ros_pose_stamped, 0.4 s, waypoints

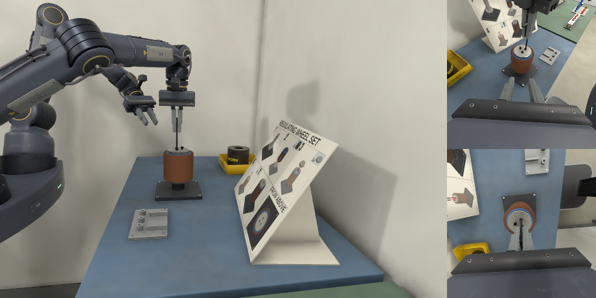R 539 72 222, 0 0 -100, -100 -1 0, 4. L 445 222 223, 45 -65 -61, -82 -57 0, 30. Base. Camera 520 -819 363, 19 96 -23, 98 -19 4
right_pose: {position: {x: 0.5394, y: 0.0722, z: 0.2218}, orientation: {x: 0.710, y: -0.704, z: 0.001, w: 0.002}}
right_gripper: {position: 0.0045}
left_pose: {position: {x: 0.4455, y: 0.2220, z: 0.2228}, orientation: {x: 0.795, y: -0.417, z: 0.390, w: 0.203}}
left_gripper: {position: 0.0300}
base: {forward: 0.0000, left: 0.0000, turn_left: 0.000}

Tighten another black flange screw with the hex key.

right_pose: {position: {x: 0.5346, y: 0.0696, z: 0.2221}, orientation: {x: 0.949, y: -0.315, z: 0.001, w: 0.002}}
right_gripper: {position: 0.0005}
left_pose: {position: {x: 0.4454, y: 0.2219, z: 0.2231}, orientation: {x: 0.796, y: -0.417, z: 0.389, w: 0.202}}
